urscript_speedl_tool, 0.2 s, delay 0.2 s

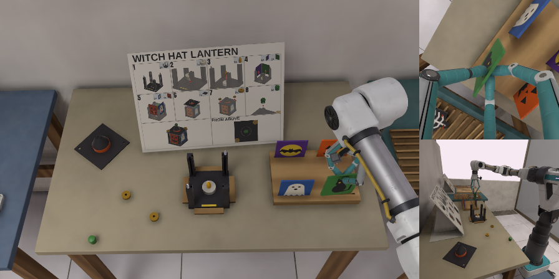R 290 909 486, 0 100 1, -12 -1 99, 4, tips 0 -10 200, 8 5 199, -5 4 200. Base. Camera 1048, -4 83 55, 100 4 0

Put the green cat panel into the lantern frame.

speedl(in_tool([0.233, 0.002, -0.067, 0.00, 0.02, -1.71]), a=5)
rq_move(223)
set_thumb([0.000, 0.010, -0.008])
set_index([-0.006, -0.005, -0.006])
set_middle([0.013, -0.006, -0.015])
set_base([0.000, 0.000, 0.00])
